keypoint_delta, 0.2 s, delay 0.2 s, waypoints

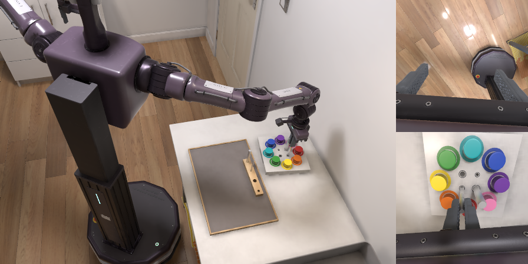R 423 1184 925, 0 100 0, -20 0 98, 8. L -554 959 1446, 0 100 0, 92 0 -38, 110. Base. Camera 1302, 1 77 64, 100 -2 0

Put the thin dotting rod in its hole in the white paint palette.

R499510499500499509503499494 L500500501500501499500501499 B500500500
